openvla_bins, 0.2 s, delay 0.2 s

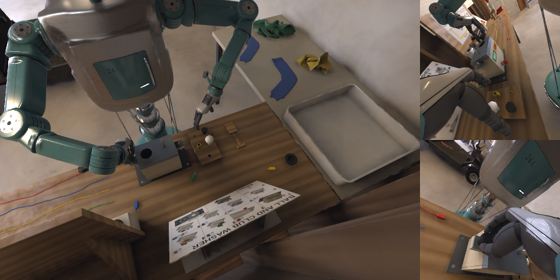R -315 66 763, 0 51 86, -6 -86 51, 23, tips 15 28 124, 24 66 125, 7 66 125. L -26 -99 903, 0 51 86, 60 -69 41, 96, tips 15 13 123, 24 -105 125, 6 -106 125. Base. Camera 863, 0 -51 -86

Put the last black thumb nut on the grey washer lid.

128 128 128 128 128 128 21 128 128 128 128 128 128 128 128 128 127 143 153 128 128 128 196 128 119 128 128 136 128 128 134 128 128 128 128
